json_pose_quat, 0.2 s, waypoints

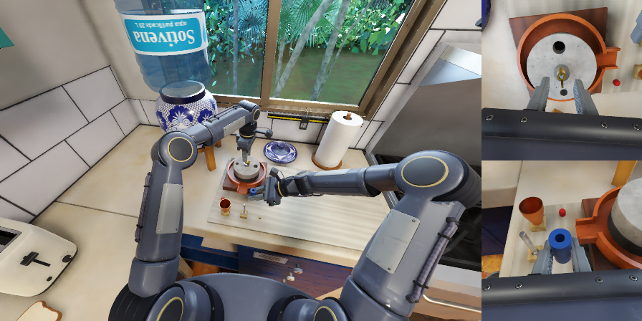R 457 7 93, 7 82 -57, 100 -8 0, 24. L 613 47 166, 0 0 -100, -97 26 0, 35. Base. Camera 55 9 695, 70 8 -71, 12 -99 0
{"right": {"position": [0.457, 0.007, 0.093], "rotation": [0.313, -0.652, -0.601, -0.340], "gripper": 0.024}, "left": {"position": [0.613, 0.047, 0.166], "rotation": [0.002, -0.610, 0.792, -0.001], "gripper": 0.035}, "base": [0.000, 0.000, 0.000]}

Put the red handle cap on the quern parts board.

{"right": {"position": [0.457, 0.007, 0.064], "rotation": [0.310, -0.653, -0.600, -0.341], "gripper": 0.000}, "left": {"position": [0.613, 0.046, 0.166]}}
